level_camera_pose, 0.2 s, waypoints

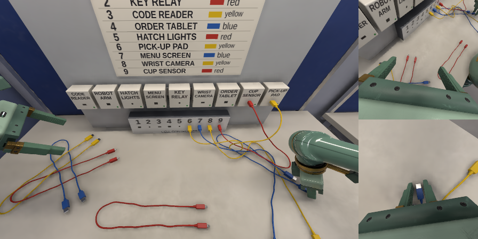R 448 487 159, 42 87 -28, -56 0 -83, 26. L -334 288 238, 55 77 32, 50 0 -87, 110. Base. Head -3 44. Camera 504, 0 70 72, 100 0 0
R612622290542587472444500417026 L417572309555577532550500413110 B500500500 E500500

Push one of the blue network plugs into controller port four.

R609622292542587472444500417025 L417572309555577532551500414110 E499498
